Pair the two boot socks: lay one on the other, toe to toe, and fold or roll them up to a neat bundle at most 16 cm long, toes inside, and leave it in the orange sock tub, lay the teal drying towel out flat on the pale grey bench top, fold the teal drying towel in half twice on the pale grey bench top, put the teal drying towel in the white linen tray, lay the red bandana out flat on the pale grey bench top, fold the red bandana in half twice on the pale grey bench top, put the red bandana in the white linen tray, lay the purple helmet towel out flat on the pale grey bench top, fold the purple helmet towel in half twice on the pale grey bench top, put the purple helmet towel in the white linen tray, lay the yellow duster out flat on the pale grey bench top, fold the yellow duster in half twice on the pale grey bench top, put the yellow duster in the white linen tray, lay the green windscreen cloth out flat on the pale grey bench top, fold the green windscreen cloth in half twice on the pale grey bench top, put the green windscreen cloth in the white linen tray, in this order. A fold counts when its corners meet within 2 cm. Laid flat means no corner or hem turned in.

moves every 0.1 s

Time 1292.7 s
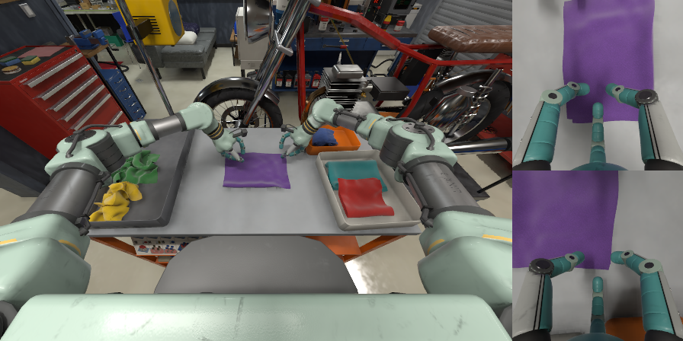C552 R531640383455589505542516589046t500469647i526516647m473516646e584569318 L478635373544589508541488410030t500523646i520489647m480489647e406572316 E500552

R498482483505493499500 L459503521500497501500
R496479479505493499500e519484494 L460505522500497501500
R495478478505493500500e518483494 L461508522499497501500
R495481480504495500500 L468507520
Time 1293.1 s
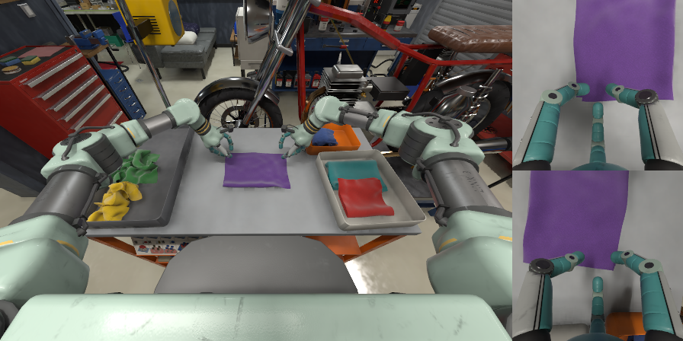C552 R530634378455589507535510593046t500469647i526516647m473516646e591564316 L465637381543590509544488411030t500523646i520489647m480489647e404572315 E500552

R496485484503496500500 L475506514500498501500
L486502508
R499494494
hold
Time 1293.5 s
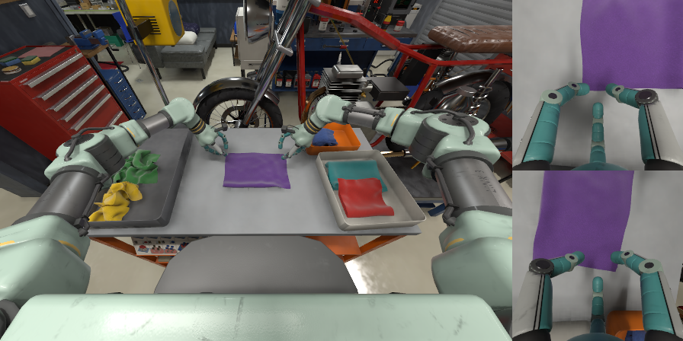C552 R529631375455589508533508594046t500469647i526516647m473516646e595561314 L460638384542590510545488412030t500523646i520489647m480489647e405573315 E500552

hold
hold
L500499498
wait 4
R492500495501499500500t500505500i495497500m504498500 L502499499
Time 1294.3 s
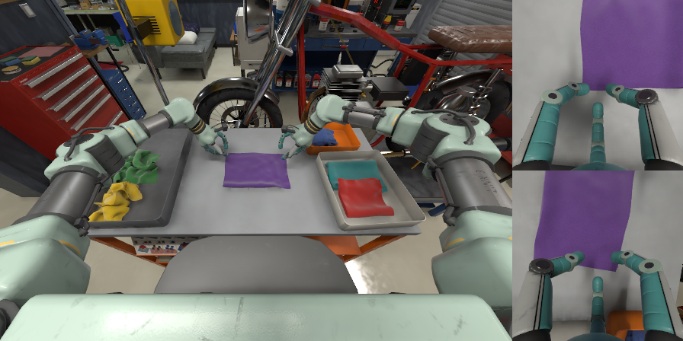C552 R529631375455589508532508594046t500469647i526516647m473516646e595560314 L460638384542590510545488412030t500523646i520489647m480489647e405573315 E500552

R483500490502499500500 L503499499
R469501485t500505500i495497500m504498500 L505500500
R459502481503499501500t500505500i496498500m504497500 L506500500
R453503480503499501500 L507501501
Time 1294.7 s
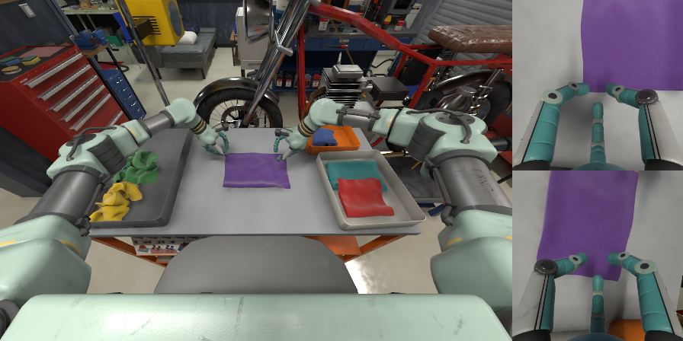C552 R521632371455589509531506595035t500475647i521513647m477513646e593560315 L461639384542590510545488412030t500523646i520489647m480489647e406574315 E500552

R452504480504499501500t500504499i494496498m504497499 L507502501
R452504481503498501500t500501500i499499500m502499500 L507502501
R452505482503498501500 L506502501
R451505483503498501500 L505502501
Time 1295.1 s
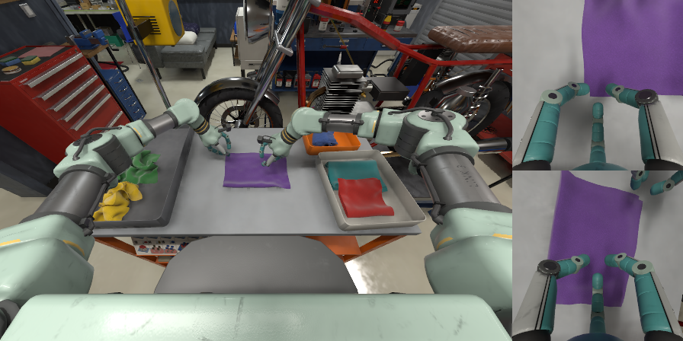C552 R506634366454588511530503595028t500478646i518511647m480511646e586561318 L463640385542590510545488412030t500523646i520489647m480489647e408574316 E500552

R450507485504499501500t500499500 L505503501
R449507486 L504504501
R449508488503499500500 L504504501
R449508488503499500500e456504510 L503504501
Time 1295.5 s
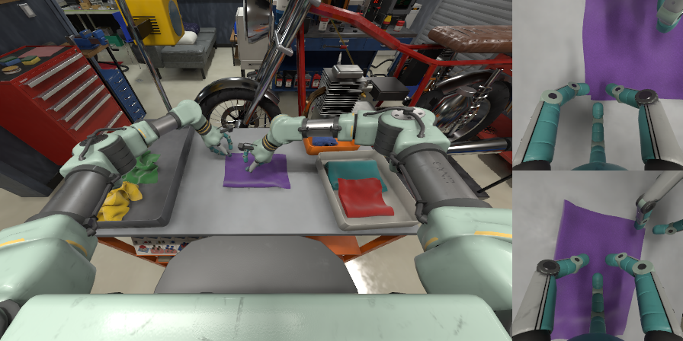C552 R491636362453587514529500596029t500477646i519511647m480511646e575562322 L465641386542590510545488412030t500523646i520489647m480489647e410575317 E500552

R450509488503499500500 L503504500
R450509487503499500500 L503504500
R452510488503499500500 L503504500
R459509489 L503504500
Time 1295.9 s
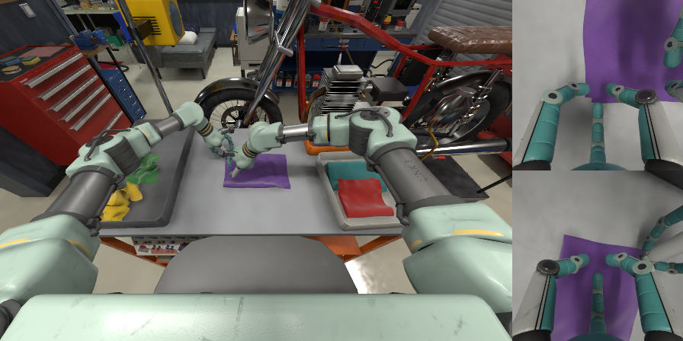C552 R475640359454587516528498596029t500477646i519511647m480511646e561564324 L466644386542590510545488412030t500523646i520489647m480489647e412577317 E500552

R469507493
R482503495502500501500
L501499498
hold
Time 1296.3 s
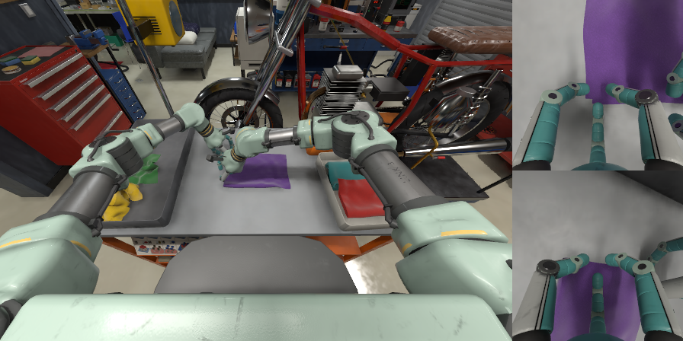C552 R465643357453587517527495596029t500477646i519511647m480511646e554566324 L466645387542590510545488412030t500523646i520489647m480489647e414577317 E500552

R501498498500500500500
hold
hold
hold
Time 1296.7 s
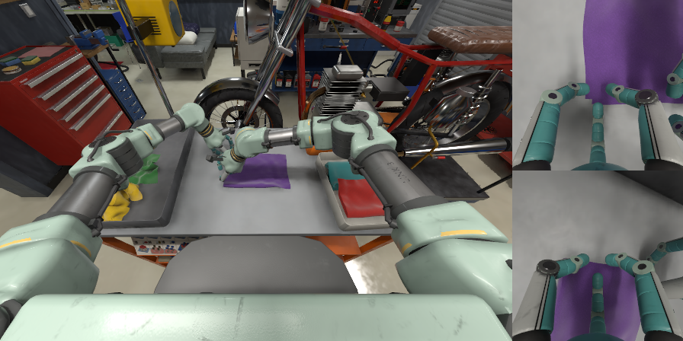C552 R465643357453587517527495596029t500477646i519511647m480511646e554566324 L466645387542590510545488412030t500523646i520489647m480489647e413577317 E500552

hold
hold
R502499498 L502498498
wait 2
R502500499
R502502499 L501500498
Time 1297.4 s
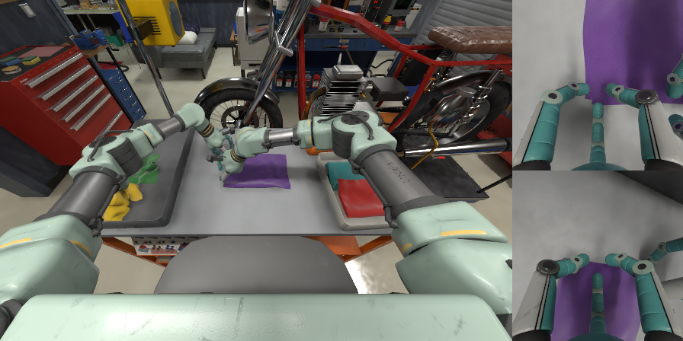C552 R465643357453587517527495596029t500477646i519511647m480511646e554566324 L466645387542590510545488412030t500523646i520489647m480489647e413577317 E500552

R501504499 L501502498
R501506498 L501504499
R501507498 L501504499
R501507498 L501504499
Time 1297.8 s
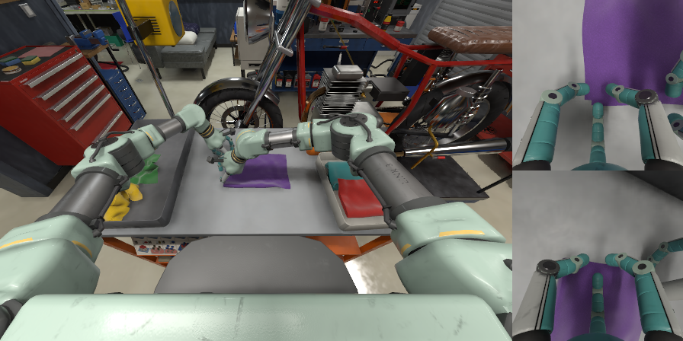C552 R465645357453587517527496596029t500477646i519511647m480511646e554567324 L466646387542590510545488412030t500523646i520489647m480489647e414578317 E500552

R501506498 L501503498
R500504498 L502502498
hold
hold
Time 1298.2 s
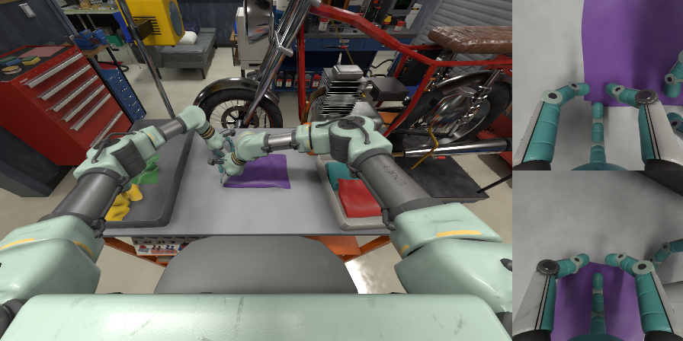C552 R465647357453587517527495596029t500477646i519511647m481511646e554569324 L466648387542590510545488412029t500523646i520489647m480489646e415579317 E500552

Lm500499500
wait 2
R501499498 Lm499499501
R501499496m499500501
R501499495
R501499493 Lm498499501
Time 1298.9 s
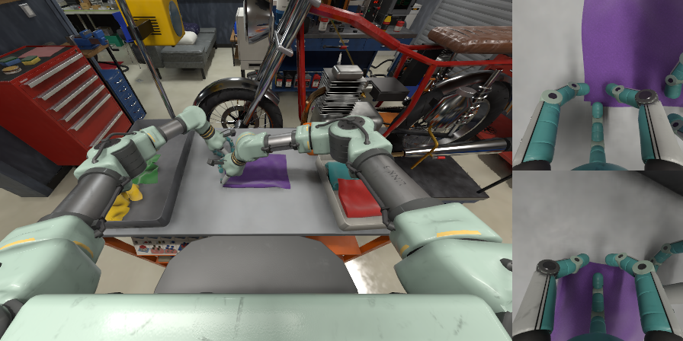C552 R465647356453587517527495596029t500477646i519511647m481512647e554569324 L467648387542590510545488412029t500523646i520489647m481489646e415579317 E500552

R501499493
R500499493
R500499493 Lm498498501
R501499493m498499500
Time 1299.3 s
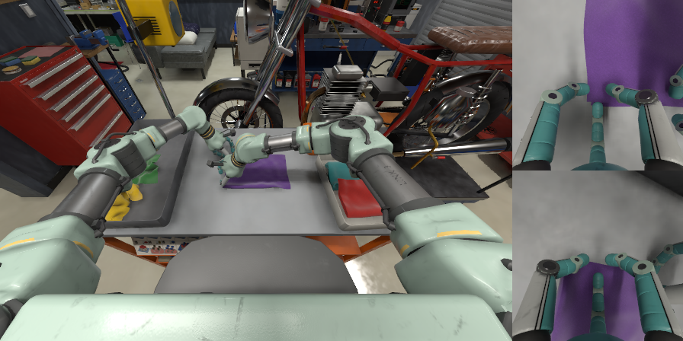C552 R465647355453587517527495596029t500477646i519511647m481512647e554569324 L467648387542590510545488412029t500523646i520489647m481489646e415579317 E500552

R501499494 Lm497498501
hold
R501499497m498499500
hold
Rm498499500 Lm497498501
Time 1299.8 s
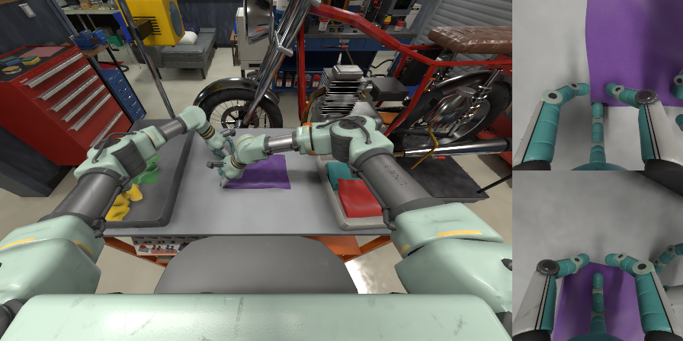C552 R465647354453587517527495596029t500477646i519511647m481511646e554569324 L467648387542590510545488412029t500523646i520489647m481489646e415579317 E500552

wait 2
R501491499t500492500i508505500m489504501 L500491498t500508500i507496500m489493501
R502483499t500483500i515509500m480509500 L499484497t500517500i515491500m479488500
R511474500t500476500i521512500m470515499 L497476496t500524500i521488500m470482498
R521471500i517510500m481511499 L496474494t500519500i517490500m480489499
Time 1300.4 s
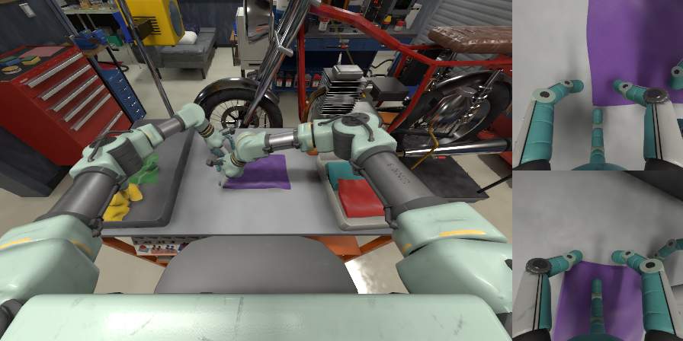C552 R465643353453587517527496596061t500461647i531518647m464519647e556566324 L466644387542590510545488412062t500538647i532482647m463479647e413577317 E500552

R533472501m493506500 L495476492m493496500
R539478502500499500500m502501500 L496480491500501501500m502501501
R541485504500495497500 L499485490501505503500
R540492506501491494500e524489497 L501490489502511505500
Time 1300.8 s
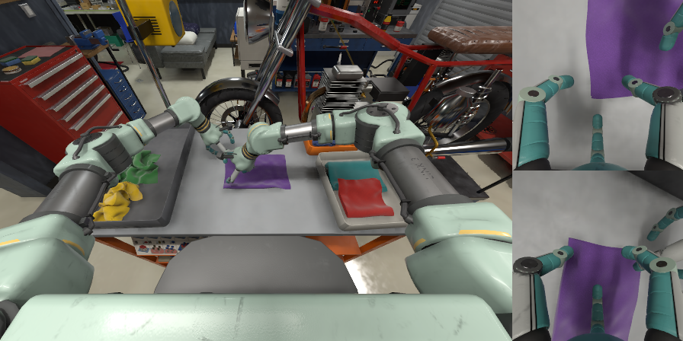C552 R476636355454587517526495596081t500452646i541524647m457525646e567560324 L464638385541591510544489411082t500549647i542476647m456475647e408573316 E500552

R538496507502487491500e516490498 L503492488503516508500m501501500
R537498507502485490500e512492498 L503493487503519509500e507490505
R536498508502484489500 L504493486504520510500
R535499507502484489500 L505494484504520510500
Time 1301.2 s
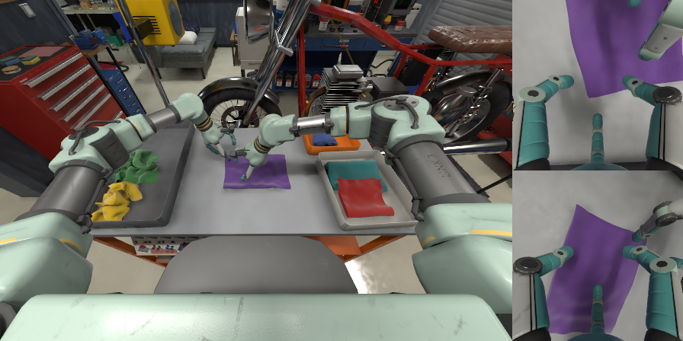C552 R489635357461591512510491599081t500452646i542524647m457524646e572556323 L465636381534594506527496404082t500549647i542476647m457475647e408570317 E500552

R534499507502484488500 L505494484504520510500
R532498507502484488500 L505496483504520510500
R530498508502484488500 L505496484504520510500
R529499508501484489500 L506497484504520510500
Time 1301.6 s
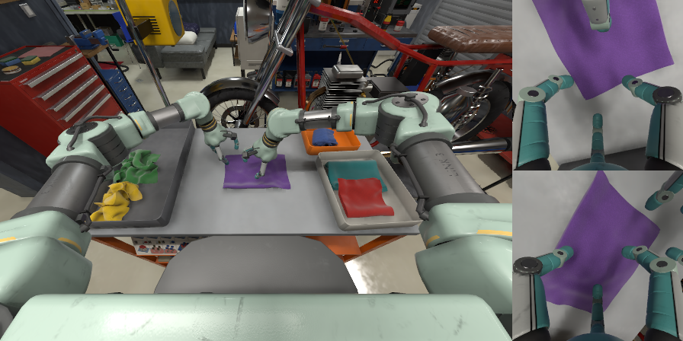C552 R499635360471595508490489599081t500452646i542524647m458524646e574554323 L466634376525597504505503400082t500549647i542476647m457475647e409567318 E500552

R528499507501483489500 L506498484503520510500
R527499507501483488500 L508498484502520510500
R526500507500482488500 L510500485501520510500
R525501507500482487500 L512502485501520510500
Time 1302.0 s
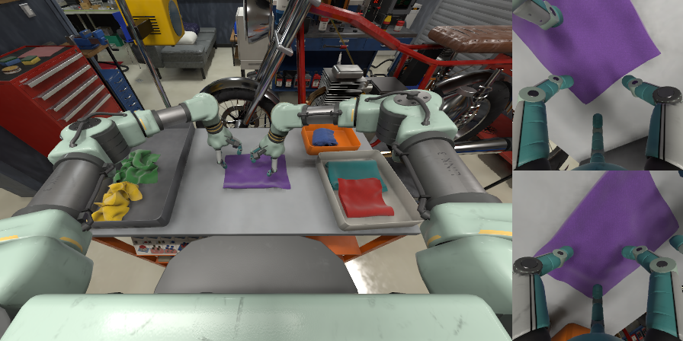C552 R509635363482598504470490595081t500452646i542524647m458524646e574553323 L468634372514599502482505402082t500549647i542476647m457475647e411566319 E500552

R523503506499481487500 L515505486500520510500
R520504505499482487500 L516508486500520510500
R516504505499484489500 L515508488500516509500
R513503504499488492500 L512506490500512507500
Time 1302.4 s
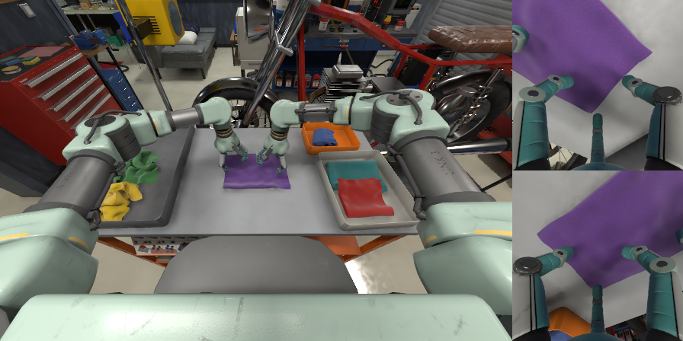C552 R516637365496600501451497587081t500452646i542524647m458524646e571554323 L472637368504600501461502408082t500549647i542476647m457475647e417566321 E500552

R507502502500493495500 L508503494500507505500
R504500500
L501499498
hold
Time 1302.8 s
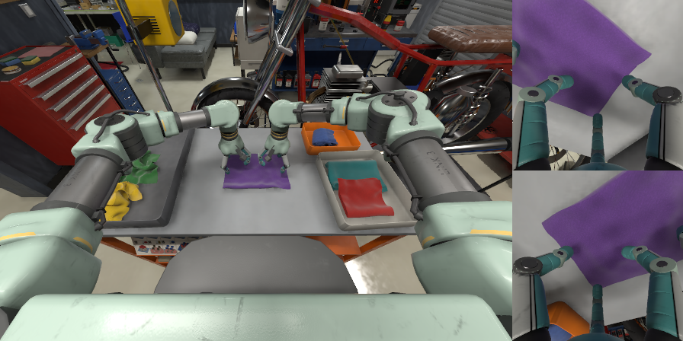C552 R518638366500600500445500584081t500452646i542524647m458524646e569554324 L474638366499600500455500411082t500549647i542476647m457475647e420566322 E500552

R500498498500500500500
hold
hold
R500499499
L500499499
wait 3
R499506499 L500507499
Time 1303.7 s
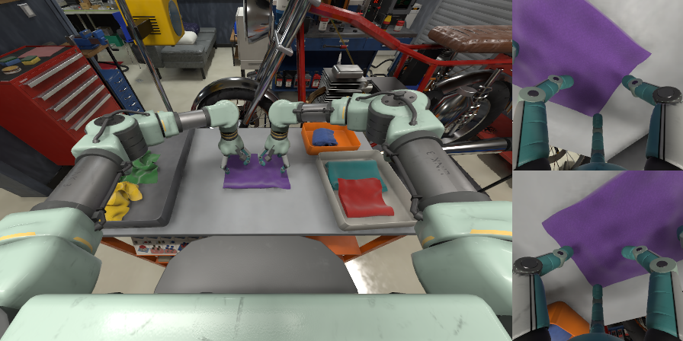C552 R518638366500600500445500584081t500452646i542524647m458524646e569554324 L474638366499600500455500411082t500549647i542476647m457475647e420566322 E500552

R499514499 L500514499
R500521499 L500521499
R500522499 L500521498
R501516499 L500515498
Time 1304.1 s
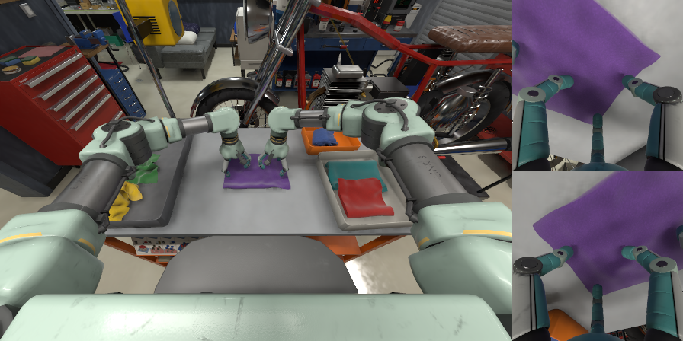C552 R518644366500600500445500584081t500452646i542524647m458524646e568558324 L474645366499600500455500411082t500549647i542476647m457475647e421570322 E500552

hold
R500502498
L500499498
hold
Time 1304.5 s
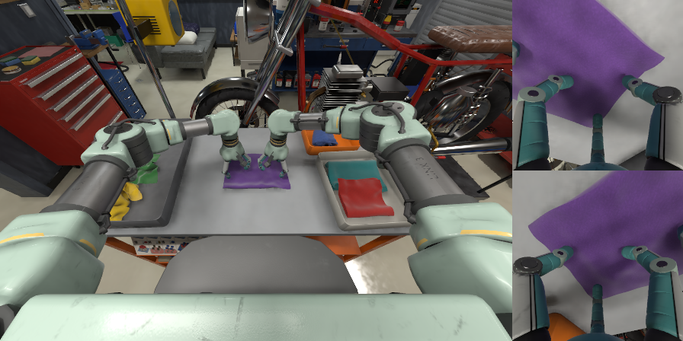C552 R518646366500600500445500584081t500452646i542524647m458524646e568560324 L474646366499600500455500411082t500549647i542476647m457475647e422571321 E500552

hold
R500502499 L500502499
R501505499 L500506499
R501508499 L500509499
R501508499 L501508499
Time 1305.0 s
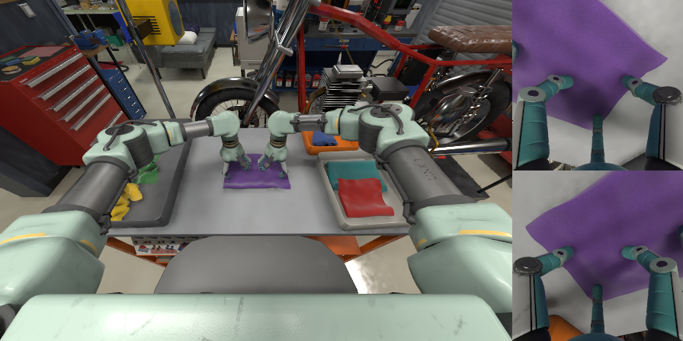C552 R518648366500600500445500584081t500452646i542524647m458524646e568561324 L474648366499600500455500411082t500549647i542476647m457475647e422572321 E500552

R500505499 L501505499
hold
Lm501500500
Li501499500
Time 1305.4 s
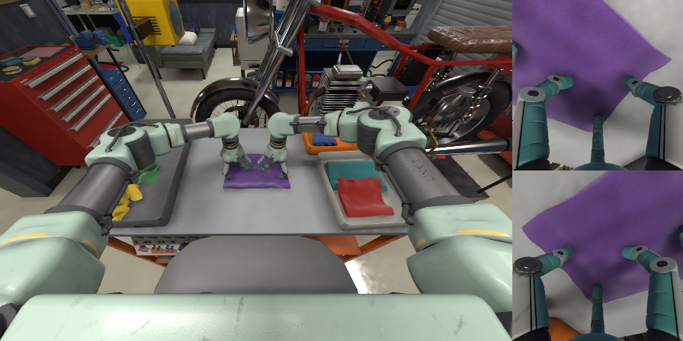C552 R518649367499600501445499584081t500452646i542524647m458524646e567562324 L474649367500600501455501411081t500549647i542476647m457476647e422573322 E500552

Ri501500500
hold
Ri501501500m501500501 Lm501499500
Li501499500
Lm502499500
R502496498500498500500 Lt500499500i502499500
R504490498500494500500i501501500m500501501
R506486498500488500500
R507484499500483500500m500501500
